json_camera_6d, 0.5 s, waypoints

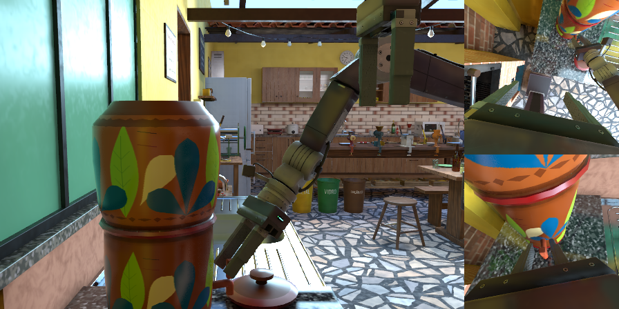R -11 215 763, -60 78 -19, -42 -10 90, 38. L 218 -83 574, 0 99 10, 0 -10 99, 110. Camera 426, 0 -99 -11
{"right": {"position": [-0.011, 0.215, 0.763], "rotation": [-0.682, -0.623, -0.382, -0.416, -0.098, 0.904], "gripper": 0.038}, "left": {"position": [0.218, -0.083, 0.574], "rotation": [-1.000, 0.000, -0.002, -0.002, -0.105, 0.995], "gripper": 0.110}}

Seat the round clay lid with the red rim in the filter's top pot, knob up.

{"right": {"position": [0.021, 0.191, 0.785], "rotation": [-0.647, -0.673, -0.359, -0.407, -0.094, 0.908], "gripper": 0.066}, "left": {"position": [0.219, -0.084, 0.574], "rotation": [-1.000, -0.001, -0.002, -0.002, -0.105, 0.994], "gripper": 0.110}}
